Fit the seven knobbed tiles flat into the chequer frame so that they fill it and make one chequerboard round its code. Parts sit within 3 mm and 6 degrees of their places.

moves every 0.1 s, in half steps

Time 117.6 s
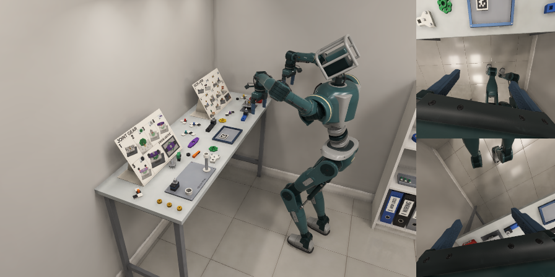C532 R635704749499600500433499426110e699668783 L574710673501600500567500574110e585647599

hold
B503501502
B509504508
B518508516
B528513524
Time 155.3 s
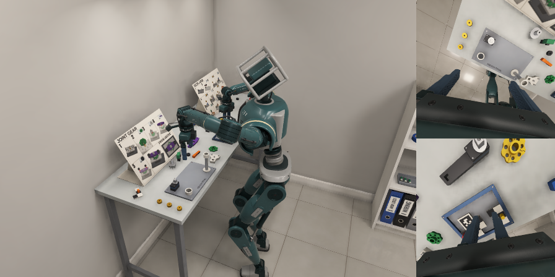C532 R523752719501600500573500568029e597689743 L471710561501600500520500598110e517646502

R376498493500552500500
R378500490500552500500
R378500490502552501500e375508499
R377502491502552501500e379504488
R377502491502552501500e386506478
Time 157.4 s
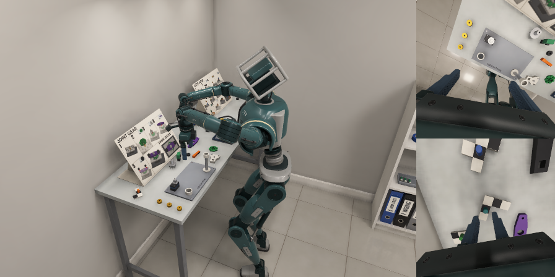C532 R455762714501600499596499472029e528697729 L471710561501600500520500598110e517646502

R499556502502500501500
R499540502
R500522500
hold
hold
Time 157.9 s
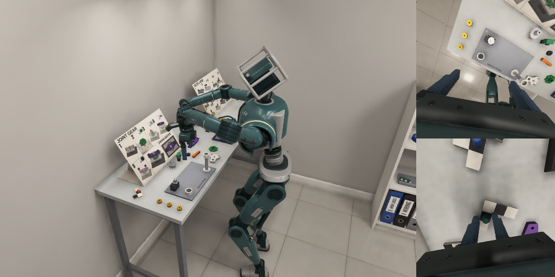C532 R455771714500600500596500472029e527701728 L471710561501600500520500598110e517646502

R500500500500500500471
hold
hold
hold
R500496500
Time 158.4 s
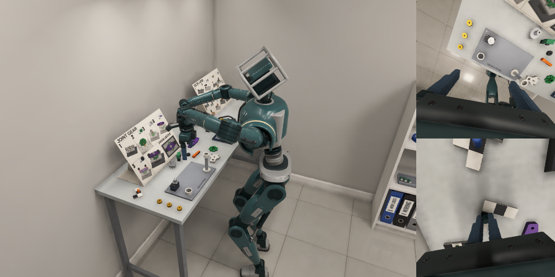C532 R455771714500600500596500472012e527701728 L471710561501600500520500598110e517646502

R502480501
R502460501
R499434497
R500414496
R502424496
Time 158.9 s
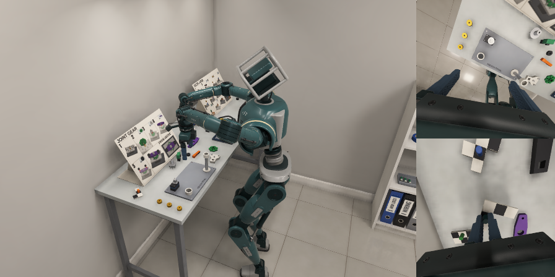C532 R455757713500600500596500472012e528695729 L471710561501600500520500598110e517646502

R500446500
R499472502
hold
hold
R509500496500492500500
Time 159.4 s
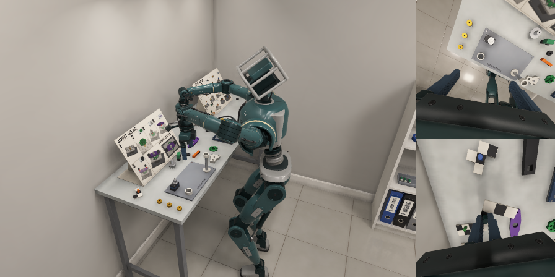C532 R455750714500600500596500472012e528693730 L471710561501600500520500598110e517646502

R521500491501480498500
R540500486501464498500
R557500479498448499500
R577500472498432499500
R590500465500418500500e563494535
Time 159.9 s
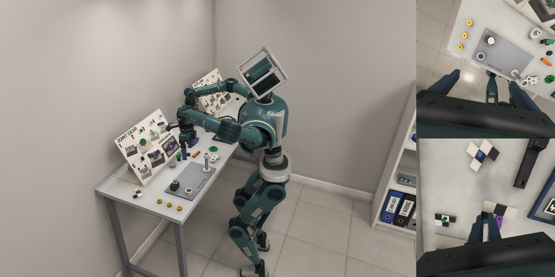C532 R468750709501600500599499513012e538693736 L471710561501600500520500598110e517646502

R595500464500410500500e567494532
R600498464499408497500e562492528
R601500462499406497500
R602500460499406497500
R599500461499410497500
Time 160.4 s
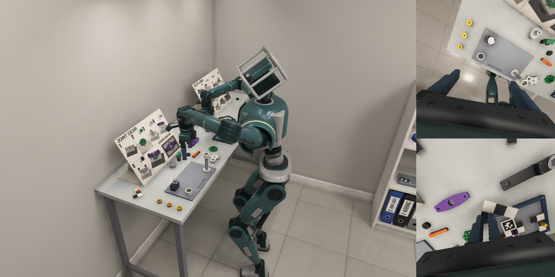C532 R495750698500600501553499585012e555691743 L471710561501600500519500598110e517646502

R592504466498416499500
R575524473498430499500
R557546479501448498500
R535560487500468500500
R517562494500484500500
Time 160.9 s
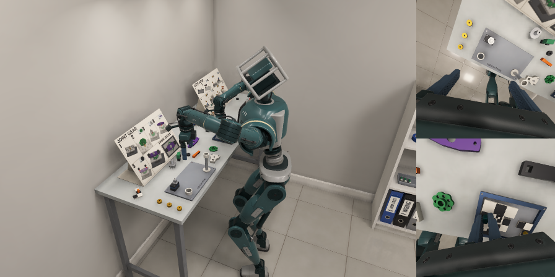C532 R513759691500600501497499600012e565694745 L471710561501600500520500598110e517646502

R506546497
R500528500
R499514502
hold
hold
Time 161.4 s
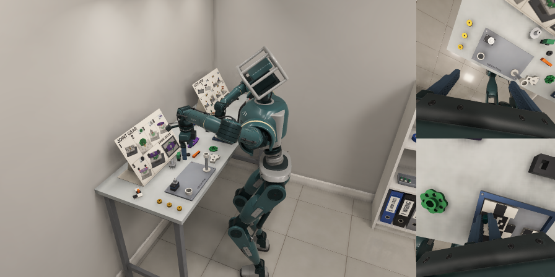C532 R514766691500600501495499600012e564696745 L471710561501600500520500598110e517646502

hold
R500502500
R498504499
R498506499
R500508500
R500510500
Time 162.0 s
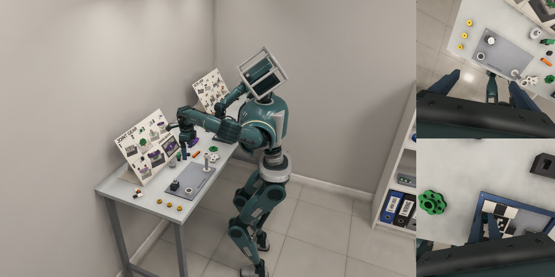C532 R514768691500600501495499600012e564697745 L471710561501600500520500598110e517646502

R501510498
R501508498
R500508500
R500506500
hold
hold
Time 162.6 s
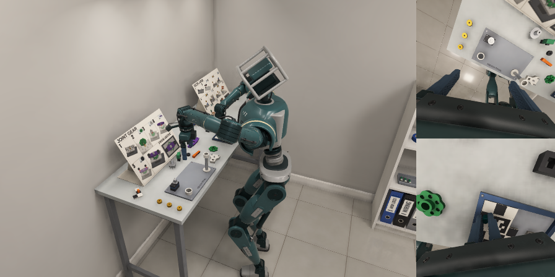C532 R514770691500600501495499600012e564697745 L471710561501600500520500598110e517646502

R500502500500500500514
R500502500500500500507
hold
hold
R501492498500500500510
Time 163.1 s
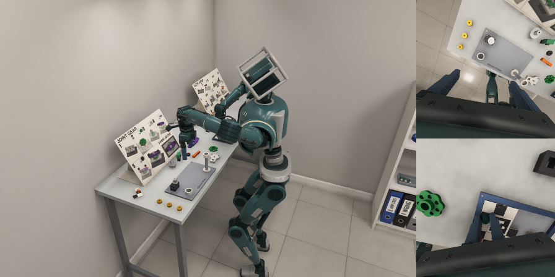C532 R514770691500600501495499600020e564697745 L471710561501600500520500598110e517646502

R503478499
R499456506500502500500
R492434514500506500500
R476432530500514500500
R459446550500526500500
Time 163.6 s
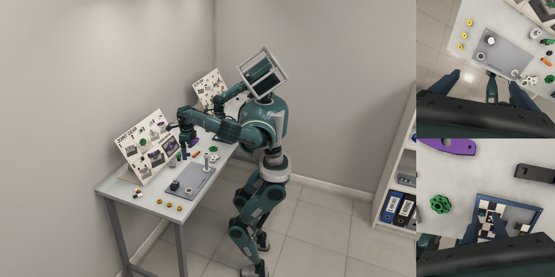C532 R511755696500600501503499600029e567694745 L471710561501600500520500598110e517646502

R442466568500538500500
R429486579500544500500
R423498585500546500500
R421500589500548500500
R420500591500548500500e458496493
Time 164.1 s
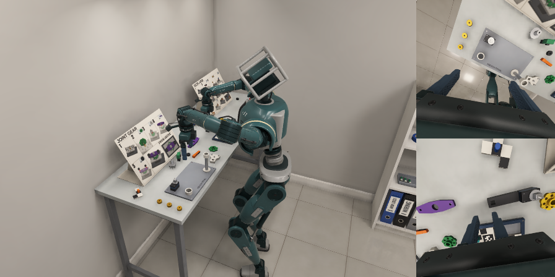C532 R491752719501600500545500589029e562693745 L471710561501600500520500598110e517646502

R419502592502548501500
R422504587502546501500
R431504579502544501500
R442506568502538501500
R452512554502530501500
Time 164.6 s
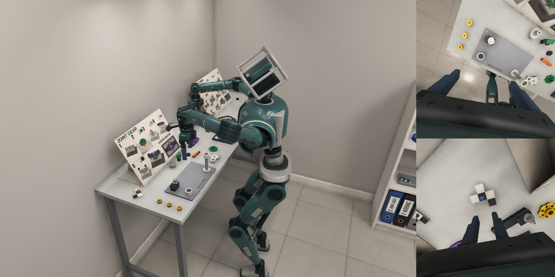C532 R472753740501600499576500564029e548693741 L471710561501600500520500598110e517646502

R466516536502520501500
R480518519502510501500
R492514510502504501500
hold
R500502500502500501500
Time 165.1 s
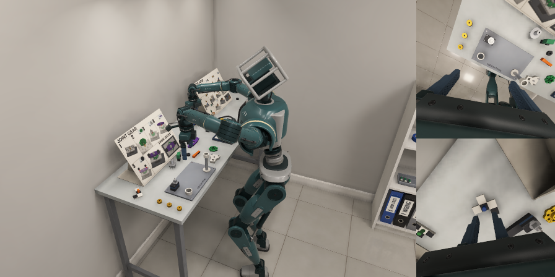C532 R469756744501600500581500559029e543695739 L471710561501600500520500598110e517646502

hold
hold
R498516499
R498534499
R496552500
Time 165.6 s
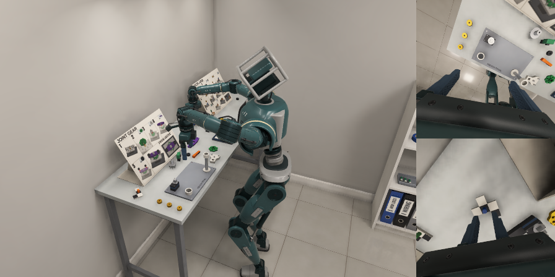C532 R468761744501600500581499559029e543696738 L471710561501600500520500598110e517646502

R496560500
R496552498
R498534499
R500516500
hold
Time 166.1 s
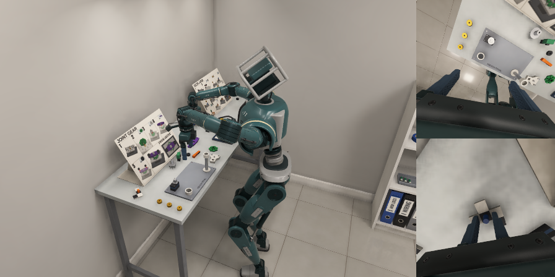C532 R468771744501600500581499559029e541701737 L471710561501600500520500598110e517646502

R500500500
R499500502500500500471
hold
hold
hold
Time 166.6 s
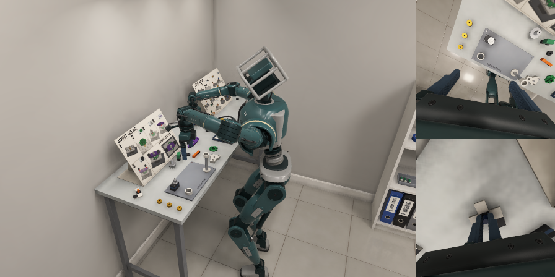C532 R467771744501600500581499559012e541701737 L471710561501600500520500598110e517646502

hold
hold
R500496500
R500480500
R500458500
R500432500
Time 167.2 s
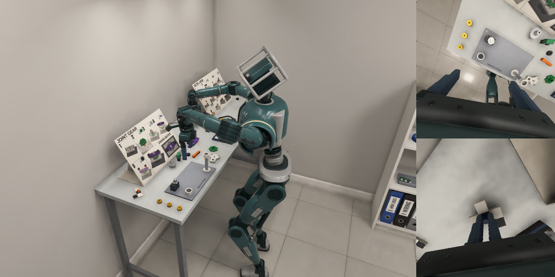C532 R468765744500600500581499559012e542699737 L471710561501600500520500598110e517646502

R498414499
R499424497
R501446498e501472503
R502472501e502484501
Re502494501
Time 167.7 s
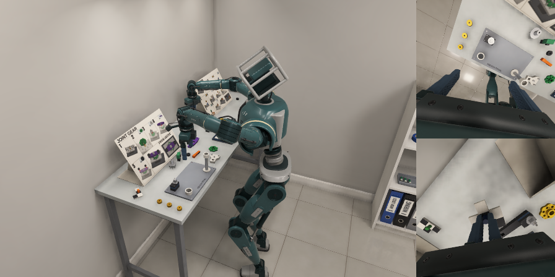C532 R468750744501600500581499559012e543692738 L471710561501600500520500598110e517646502

hold
hold
R510498494500492500500
R525500488500482500500
R539502483500458500500
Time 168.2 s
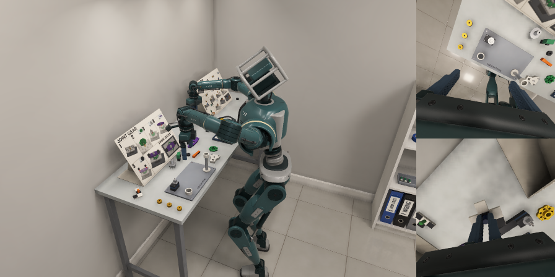C532 R471750742500600501574499567012e545692740 L471710561501600500520500598110e518647502

R551502478500432500500
R556502474500414500500
R557500472499404497500
R557500472499398497500
R557500472498398499500
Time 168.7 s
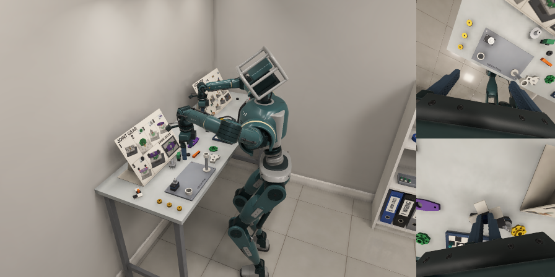C532 R486750734500600501496499600012e560692744 L471710561501600500520500598110e518647502

R557500472498398499500
R555500471498398499500
R555500471500398500500
R557500472500398500500
R554500473499398497500
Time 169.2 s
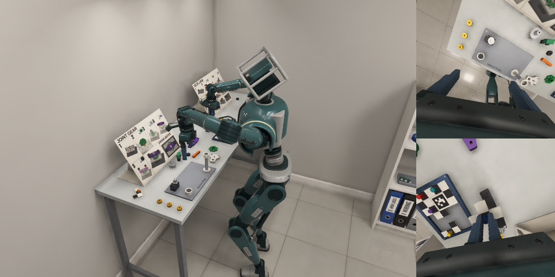C532 R502750726499600501415499552012e574692746 L471710561501600500520500598110e517647502

R552500472499398497500
R553500470500398500500
R554498468500396500500
R554498468498396499500
R553502470499400497500
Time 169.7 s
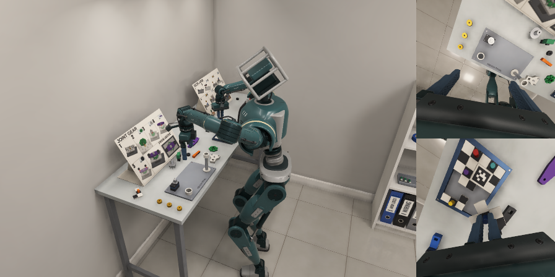C532 R517750717499600500410499457012e586690745 L471710561501600500520500598110e518647502

R549518472500408500500
R542538478500422500500
R527556485498448499500
R514566492498474499500
R505556496500490500500
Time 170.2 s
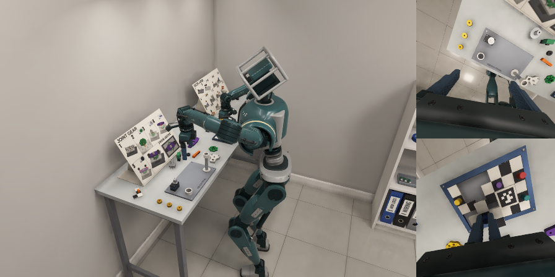C532 R526763713500600499443499418012e592690744 L471710561501600500520500598110e518647502

R501536498
R500516500
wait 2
R500500500
R500504500
R502508501500498500500
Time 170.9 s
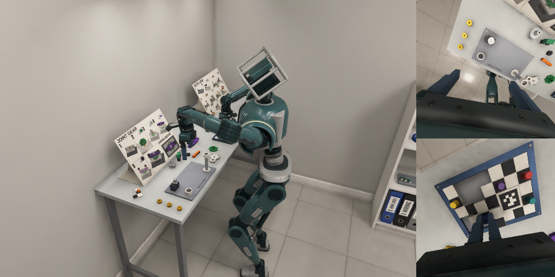C532 R525767713499600499443499418012e590690745 L471710561501600500520500598110e518647502

R502508501
R500508500
R498508499
R499508497
R501508498
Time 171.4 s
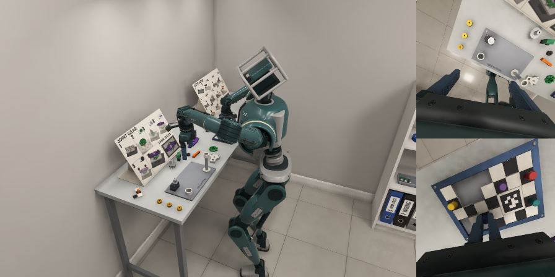C532 R526769712500600499444499417012e590691745 L471710561501600500520500598110e518647502

R501508498
hold
hold
R500500500
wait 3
R500500500500500500514
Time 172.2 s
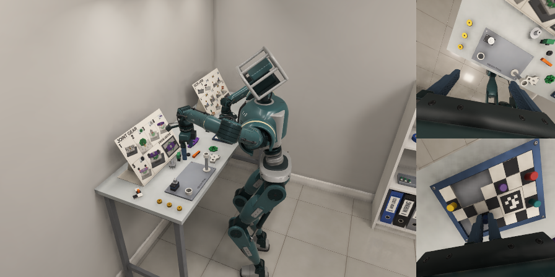C532 R526770712499600499444499417012e589691745 L471710561501600500520500598110e518647502

R500500500500500500507
hold
hold
R500500500500500500510
R500488500
R500474500
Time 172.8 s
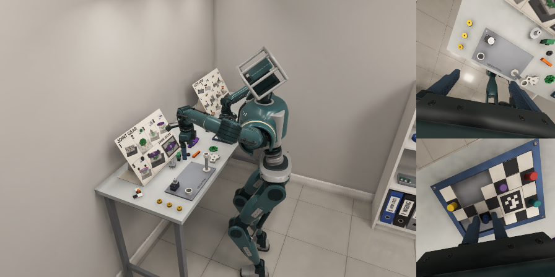C532 R526769712499600499444499417029e590691745 L471710561501600500520500598110e518647502

R494450499500504500500
R480430498499512497500
R455436494496526495500
R430456491494540494500
R406478489493552492500
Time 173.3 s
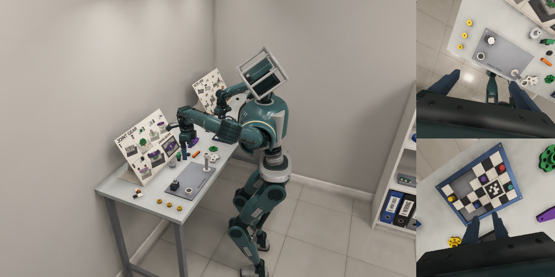C532 R516754711502600497429499429029e582692746 L471710561501600500520500598110e518647502

R390494485490562492500
R382500483489568494500
R382500483489568496500e400512483
R379500483488568498500
R373500485487568499500
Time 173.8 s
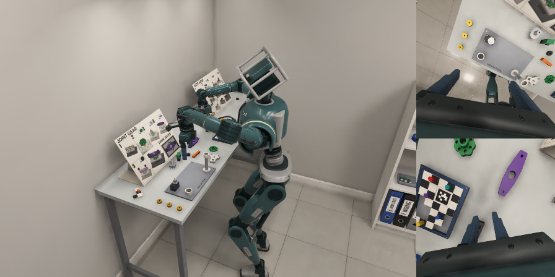C532 R484753707502599484401500485029e553697742 L471710561501600500520500598110e518647502

R373500487487568502500
R375498490489568503500
R374496492490568506500
R374498492489566508500
R381500492491562509500
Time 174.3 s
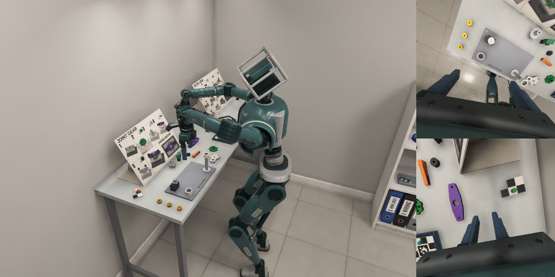C532 R449752703487596475412501547029e530700730 L471710561501600500520500598110e518647502

R394502494492556510500
R411506496495546509500
R429508500498536508500
R453512502499524506500
R476514503500512504500
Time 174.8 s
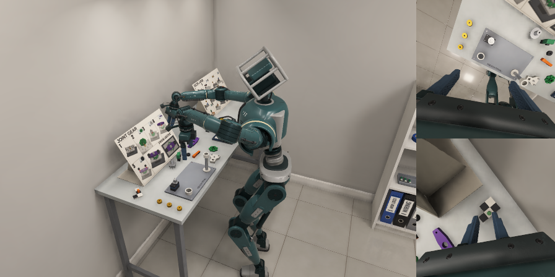C532 R427754702473594478437500578029e517701718 L471710561501600500520500598110e518647502

R492512502
R497506501502502501500
hold
hold
R500516500
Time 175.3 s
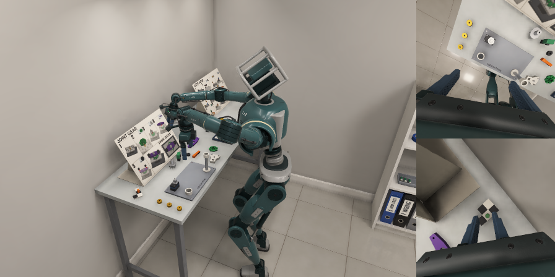C532 R426755702472594479439499579029e517702718 L471710561501600500520500598110e518647502

R499534502
R497554501
R497562501
R501554498
R501534498
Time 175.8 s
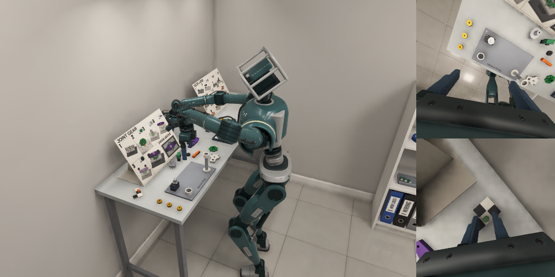C532 R425769702472594479439499579029e516708715 L471710561501600500520500598110e518647502

R500514500499500502500
R500504500
hold
R500500500500500500471
hold
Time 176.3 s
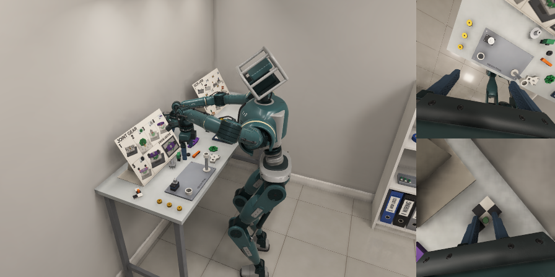C532 R425770702471593478439499579024e516709715 L471710561501600500520500598110e518647502

hold
hold
hold
hold
R500496500
R500480500
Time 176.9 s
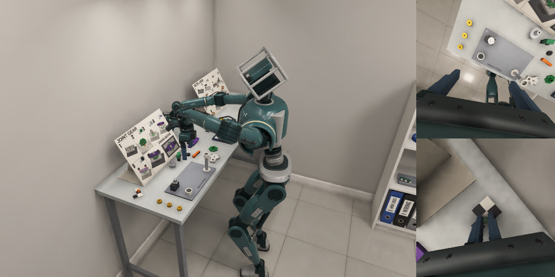C532 R425770702471593478439499579012e516708715 L471710561501600500520500598110e518647502

R502460501
R502432501
R500412500
R501422498
R500446500
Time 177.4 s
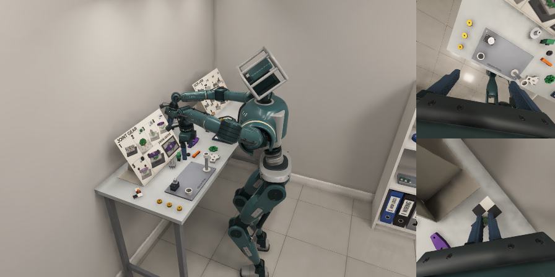C532 R426752702471593479439499579012e517701718 L471710561501600500520500598110e518647502

R500472500
hold
R500500500
hold
B499500499
B494503495
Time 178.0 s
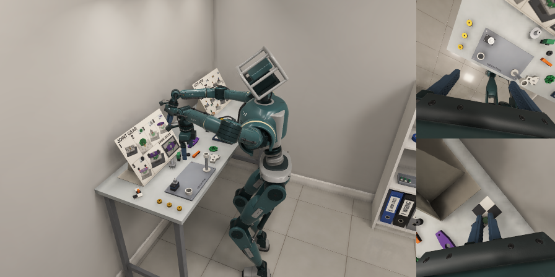C532 R426749702471593479439499579012e517699718 L471710561501600500520500598110e518647502

B483510488
B471517480
B461522472
B455526466
B450530462
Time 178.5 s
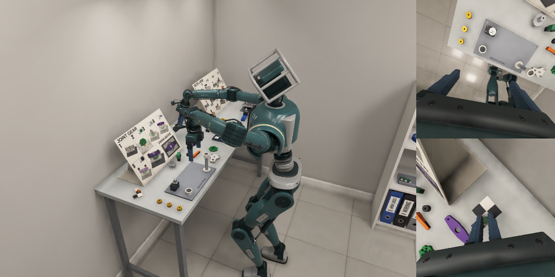C532 R449749702469593481446499584012e541699710 L481710557501600500528500596110e523647495

B448531461
B449530462
B453528465
B460524470
B469518477
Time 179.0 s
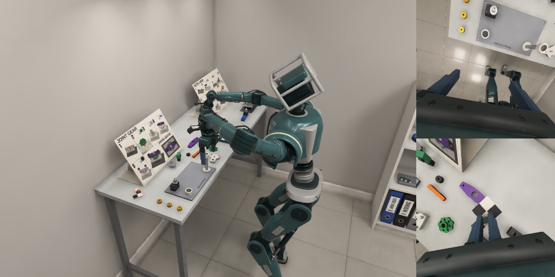C532 R485749697467593486458499591012e578699692 L498710549501600500541500591110e530647482

B479512484
B491505493
hold
hold
hold
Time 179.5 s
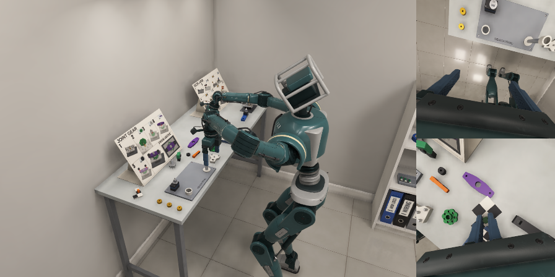C532 R492749696467593486461499592012e585699688 L500710548501600500544500590110e531647479

hold
hold
hold
R511502501500510500500
R528504504500522500500
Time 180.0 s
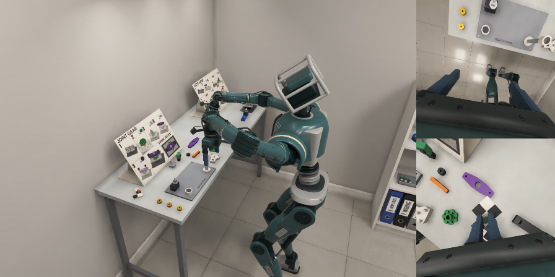C532 R493749695466593488463499593012e586699689 L500710547501600500544500590110e531647479

R551504512500540500500
R570504518500558500500
R590502522498576499500
R606500527498588499500
R617502524498594499500
